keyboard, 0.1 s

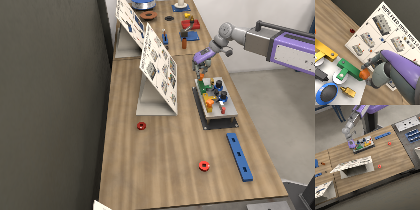R 170 715 1005, 0 100 0, -100 0 -8, 0, tips -2 32 122, 31 59 122, 7 35 80, -8 31 74, -17 32 64. Base. Camera 834, -3 67 75, 100 5 0

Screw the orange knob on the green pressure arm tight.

> x1 thumb 2 -1 -1
